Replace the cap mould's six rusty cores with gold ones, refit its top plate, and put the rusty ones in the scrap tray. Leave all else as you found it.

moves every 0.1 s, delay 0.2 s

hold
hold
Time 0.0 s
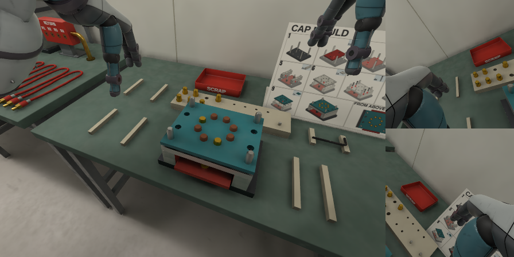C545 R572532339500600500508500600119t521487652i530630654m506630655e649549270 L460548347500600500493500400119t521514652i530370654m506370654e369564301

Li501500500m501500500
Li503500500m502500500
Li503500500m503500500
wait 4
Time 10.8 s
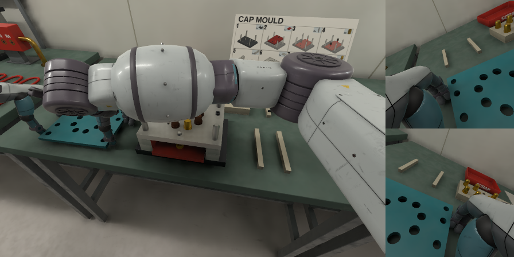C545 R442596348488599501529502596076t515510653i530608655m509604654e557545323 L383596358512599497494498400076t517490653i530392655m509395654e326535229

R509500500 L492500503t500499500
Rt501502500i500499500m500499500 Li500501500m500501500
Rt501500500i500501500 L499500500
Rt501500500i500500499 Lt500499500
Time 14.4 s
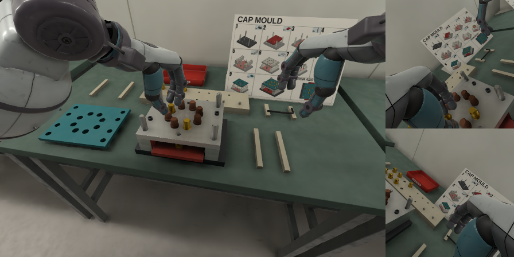C545 R559554331499599512493488599070t522513653i533603655m509603654e662527244 L485561335507599510446512417020t522462653i533422655m509422655e373576300

hold
L501500500500501500500
hold
hold
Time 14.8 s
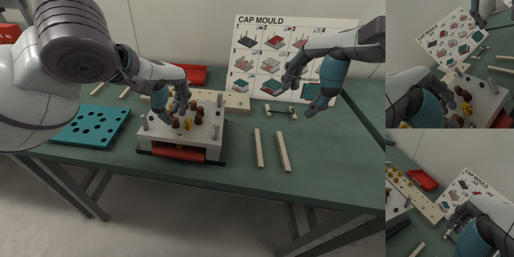C545 R561554330499599512492488599070t522513653i533603655m509603654e663528243 L488569334507599510444512418020t522462653i533422655m509422655e372580297

L499511500t500498500i500502500m500502500
L499520500t500495500i500505500m500505500
L500517500i500505500m500505500
L501507501t499500500i500506500m500505500
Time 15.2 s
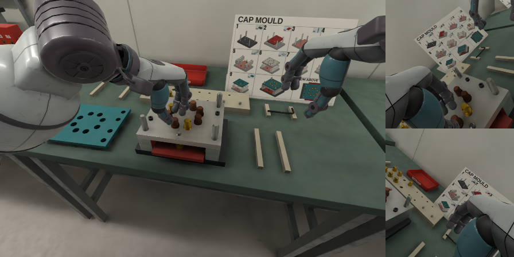C545 R561554330499599512492488599070t522513653i533603655m509603654e663528243 L488569334507599510443513419019t522462653i533422655m509422655e372581297

Li500501500m500505500
Lm500505500
Lt501496499i500503499m500501499
Lt501490498i499506499m500502498
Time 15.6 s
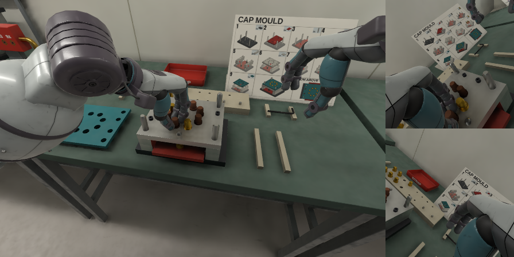C545 R561554330499599512492488599070t522513653i533603655m509603654e663528243 L488574334507599510443512419012t521460654i534428655m509429655e371583295

L500500500t501485496i499508498m500505497
L500497500t501484495m500506497
L500490501i498508497m500507497
L500483501t501489497m499507497
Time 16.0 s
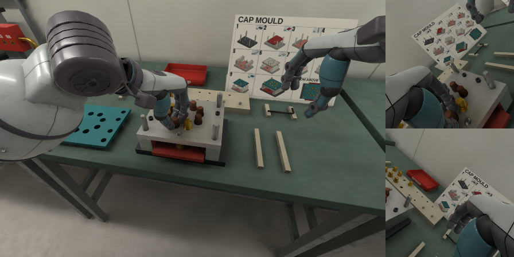C545 R561554330499599512492488599070t522513653i533603655m509603654e663528243 L488574334507599510443512419010t521459653i534429655m509429654e371583295

L500473501i499507498
L501468504
L504468515t502487496m500505498
L505472528e514481519
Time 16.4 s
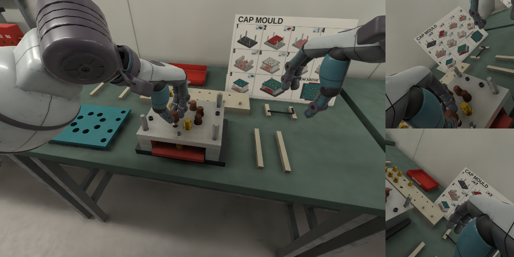C545 R561554330499599512492488599070t522513653i533603655m509603654e663528243 L488568334507599510443513419005t521456653i534430655m508431654e373580298

L507483541e515487517
Re500497498 L509493549e516494514
L510500554
L509502556i497509496
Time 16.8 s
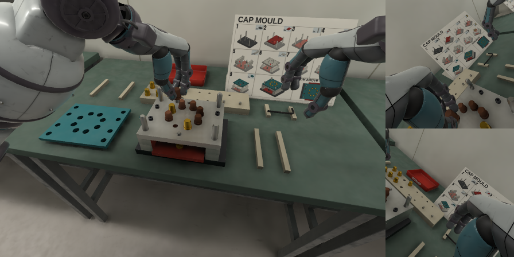C545 R561554330499599512492488599070t522513653i533603655m509603654e663528243 L490557345507599510443512419007t521457653i535429655m509430654e378573305

L508506557
L508509556
L508512555
L507514553
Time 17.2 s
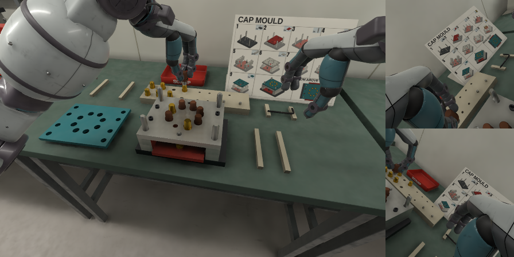C545 R561554330499599512492488599070t522513653i533603655m509603654e663527243 L494557368507599509443511419007t521457653i534429655m509430654e387572311

L506517552e516501508
L506519550e517500508
L507519550e519501509
L509520550e523501510
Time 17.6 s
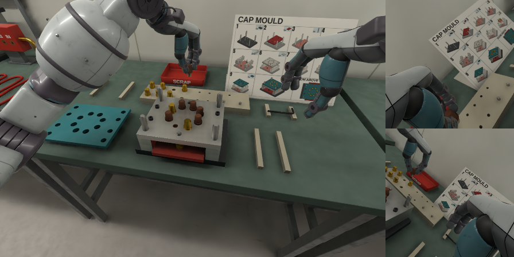C545 R561554330499599512492488599070t522513653i533603655m509603654e663527242 L497562388507599509443511419007t521457653i534429655m509430654e395572315

L509520552e526499511
L509519553e528497511
L509519551e529496511
L508518548502499500500e529494511
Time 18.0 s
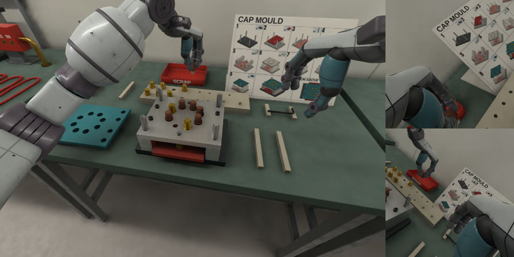C545 R561554330499599512492488599070t522513653i533603655m509603654e663527242 L501571411507599509443511419007t521457653i534429655m509430654e405571320

L505515538
L503510525
L501505512
hold
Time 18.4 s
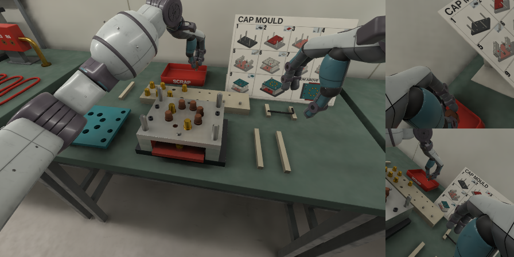C545 R561554330499599511492488599070t522513653i533603655m509603654e663527242 L504577429507599509443511418007t521457653i534429655m509430654e417568324

hold
L500501500
hold
hold
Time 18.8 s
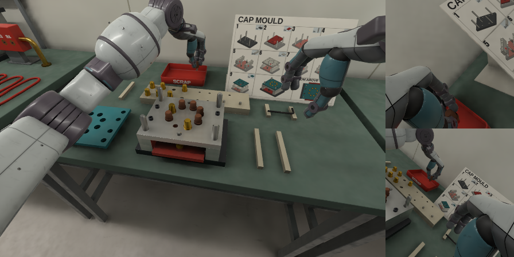C545 R561554330499599512492488599070t522513653i533603655m509603654e663527242 L505579434507599510444512418007t521457653i534429655m509430654e419568325

hold
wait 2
L500507501
L500514500
L499520500
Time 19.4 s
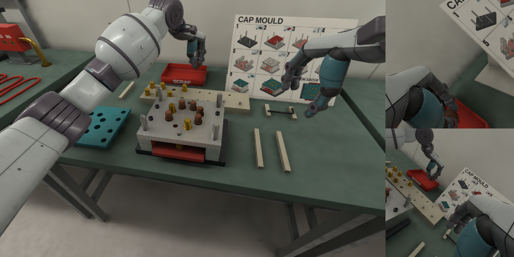C545 R561554330499599512492488599070t522513653i533603655m509603654e663527242 L505580434507599510444513418007t521457653i534429655m509430654e419568325

L499520499
L500518499
L501515499
L500508500
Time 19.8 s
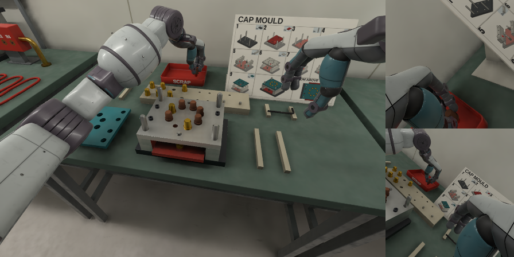C545 R561554330499599511492488599070t522513653i533603655m509603654e663527242 L505587434507599510444512418007t521457653i534429655m509430654e419572323

L500503500t502487496i497511496m500505498
hold
hold
hold
hold
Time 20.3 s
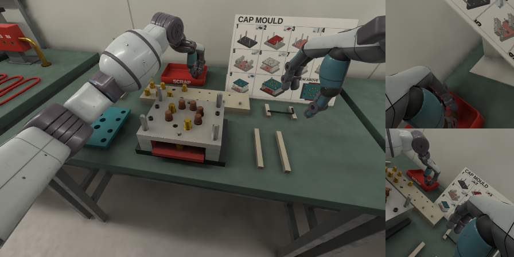C545 R561554330499599512492488599070t522513653i533603655m509603654e663527242 L505591434507599510444513418007t521457653i534429655m509430654e419575323

hold
L500499500
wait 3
L500502500t501493498i499505498m500502499
L500504500t499500500i500501500m500501500
Lt500501500i500499500m500499500
L500501500
Lt500500499i499499500m500498500
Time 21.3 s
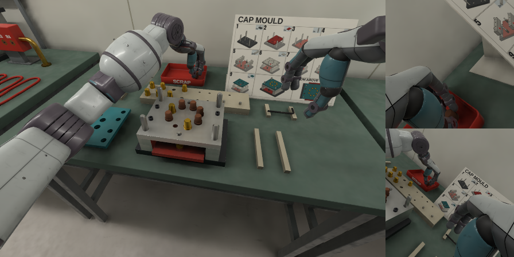C545 R561554330499599512492488599070t522513653i533603655m509603654e663527242 L505591434507599510444513418008t521458653i535428655m508430654e419575323

L499498500t500501500
L499490500t500504500i500495499m500494500
L500481499t500505500i500494499m500492500
L500471498i500496499m500494500
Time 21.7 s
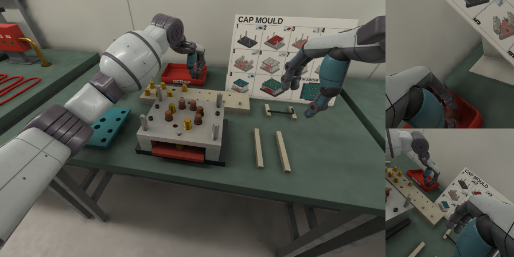C545 R561554330499599512492488599070t522513653i533603655m509603654e663527242 L505592434507599510444513418012t521460653i534426655m508428655e418575323

L498467496500501500500t501500500m500498500e497483505
L491475487500502500500t500499500i500501500e485490499
L484488476
L477497466499502500500t500499500
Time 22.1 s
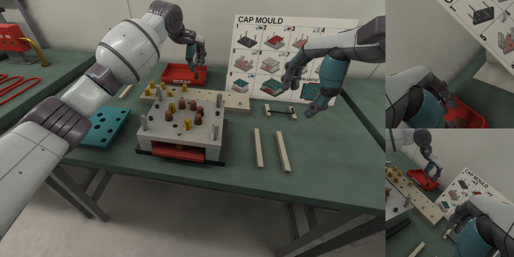C545 R561554330499599512492488599070t522513653i533603655m509603654e663527242 L504583434507599511444513418023t521464653i534421654m509421655e418570324

L475499459499503500500
L473501456499503500500
L473501454499503500500
L473501454499503500500e458510475
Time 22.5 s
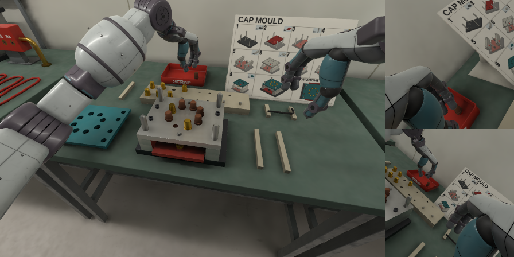C545 R561554330499599512492488599070t522513653i533603655m509603654e663527242 L496578420507599511441513420020t521462653i534422654m509421654e405573319

L474502455499503500500e460507475
L476505459498503500500e464507475
L480508465498503500500
L487514477
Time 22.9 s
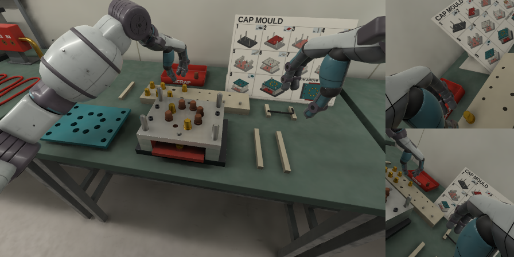C545 R561554330499599512492488599070t522513653i533603655m509603654e663527242 L486578404507599511438513423020t521462653i534422654m509421654e387578309

L494516489
L498512497499501500500
hold
hold
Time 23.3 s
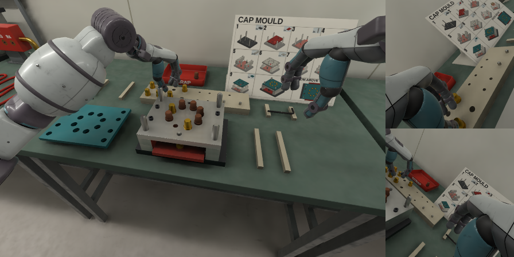C545 R561554330499599512492488599070t522513653i533603655m509603654e663527242 L479582391508599510436513424020t521462653i534422654m509421654e379582302

hold
L499511499t500498500i500503500m501503500
L499521499t500496500i500504500m501505500
L499519500i500504500m500505500
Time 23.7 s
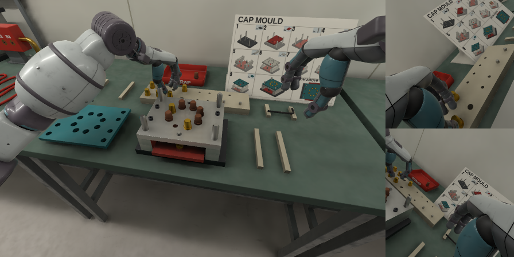C545 R561554330499599512492488599070t522513653i533603655m509603654e663527242 L478584391508599510435513425020t521462653i534422654m509421654e378582301

Lt500496500i500504500m500505500
Lt500501500i500505500m500505500
Li499499500m500502500
L500501500t500495499i499501499m500502499
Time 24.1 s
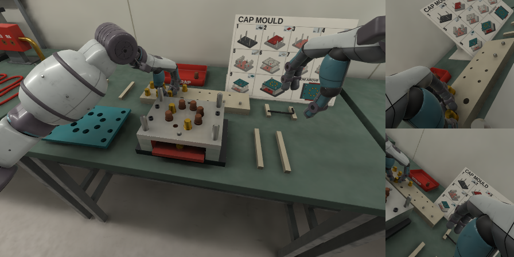C545 R561554330499599512492488599070t522513653i533603655m509603654e663527242 L478590391508599510435512425013t522459653i534426655m509426655e378585299

Lt501488497i499503499m499503498
L500500500
L500498500i499505498
L500490500t501490497i499506498m500505498
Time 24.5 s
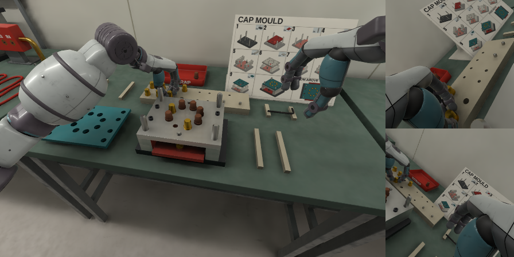C545 R561554330499599512492488599070t522513653i533603655m509603654e663527242 L478590391508599510435512425010t522458653i534426655m509429655e378585299

L500481500
L499472500t501489497i499507498
L499467499499499500500
L501458494t501487496m500506497
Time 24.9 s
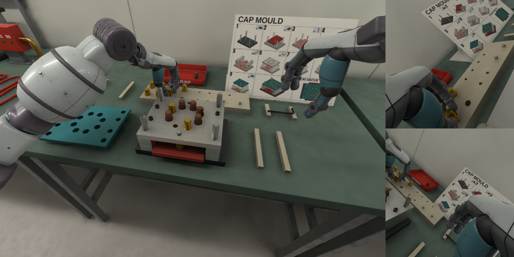C545 R561554330499599511492488599070t522513653i533603655m509603654e663527242 L478586391508599510435512425009t522457653i534427655m509429654e378583300

L504452486500498500500i498507498e500477511
L506453474500498500500
L507459463500498500500
L508472453500498500500
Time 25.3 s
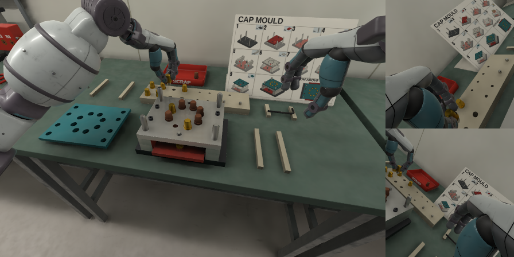C545 R561554330499599511492489599070t522513653i533603655m509603654e663527242 L478572389508599509436512424009t522457653i534427655m509429654e379576304

L509484448500498500500
L510494446499498500500
L510499446499498500500
L511502445499498500500
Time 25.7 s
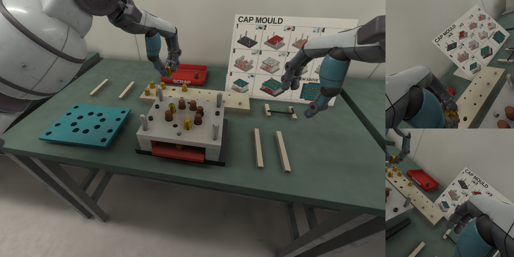C545 R561554330499599511492488599070t522513653i533603655m509603654e663527242 L481557370508599511439513422009t522457653i534427655m509429654e376571304

L511503444499498500500e495499496
L510506448498498500500
L508510455
L506517471499499500500
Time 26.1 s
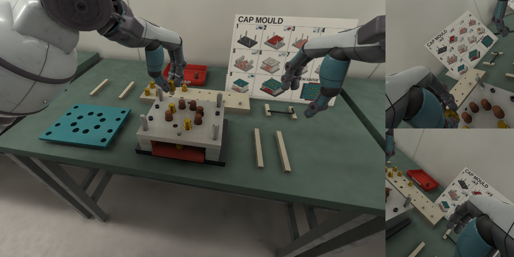C545 R561554330499599511492488599070t522513653i533603655m509603654e663527242 L486557347508599511442513420009t522457653i534427655m509429654e373572302

L503520487t500488496
L501514496
L500505499
hold
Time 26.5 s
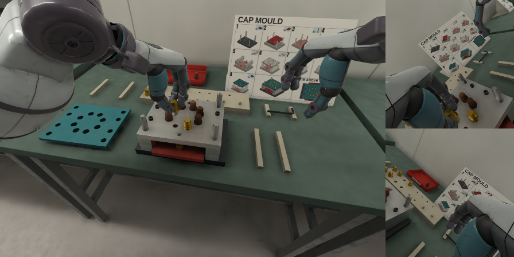C545 R561554330499599512492488599070t522513653i533603655m509603654e663527242 L488563334508599511444513418009t522457653i534427655m509429654e372575300

hold
L499506500500500502500
L499513500500500503500
L499516499
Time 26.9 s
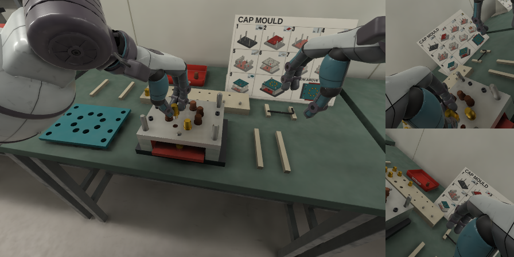C545 R561554330499599512492488599070t522513653i533603655m509603654e663527242 L488564334507599510443513418009t522457653i534427655m509429654e372575299

L499515499501500501500
L499513500
L500511500
L500507500
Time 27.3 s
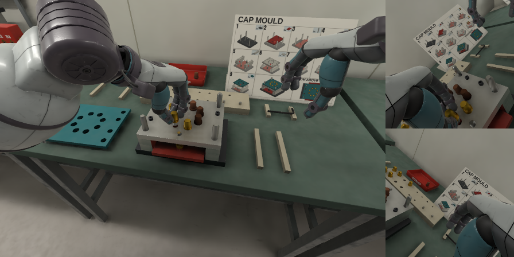C545 R561554330499599512492488599070t522513653i533603655m509603654e663527242 L487570334504599511443512419009t522457653i534427655m509429654e371578298

Lt500491497i499507497
hold
hold
hold
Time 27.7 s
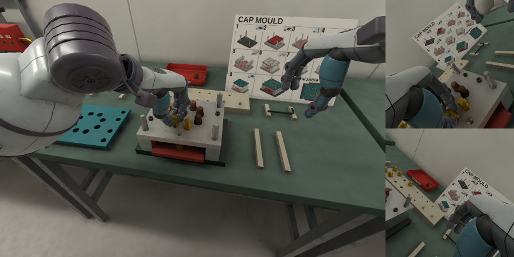C545 R561554330499599512492488599070t522513653i533603655m509603654e663527242 L487573334504599511443512419003t521453651i533428654m509432653e370579296

L500503500t501495499i499504499m500502499
L500505500t500499500i500501500m500501500
L501505500t500499500i499500500m500499500
L501504500t500499499i499500499
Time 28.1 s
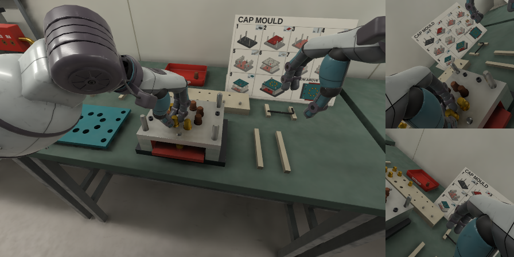C545 R561554330499599512492488599070t522513653i533603655m509603654e663527242 L487574334504599511443512419006t521455652i534427654m509431653e370580296

Lt500499499m500498500
Lt500499499i500501499
Lt500501499i500499499m500496500
Lm500495500
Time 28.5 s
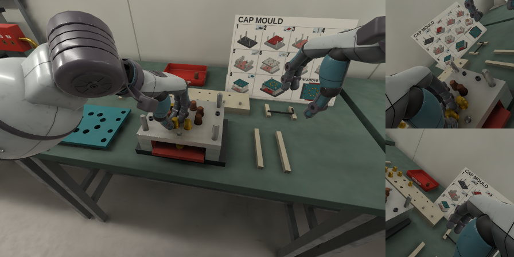C545 R561554330499599512492488599070t522513653i533603655m509603654e663527242 L487575334504599511443512419010t521457652i534425654m509430653e370580295

Li500499500
Lt500501500m501497501
hold
Li500501500m500501500
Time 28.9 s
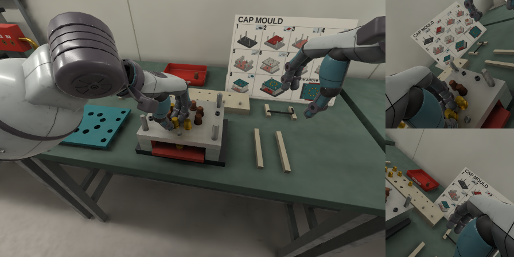C545 R561554330499599512492488599070t522513653i533603655m509603654e663527242 L487575334504599511443512419014t520459651i534423654m509425653e370581295

L500497500
L500490500
L501483500500501500500t500500501
L504478502500505500500t500499500
L508478505499510500500t500500501i500499501m500497501
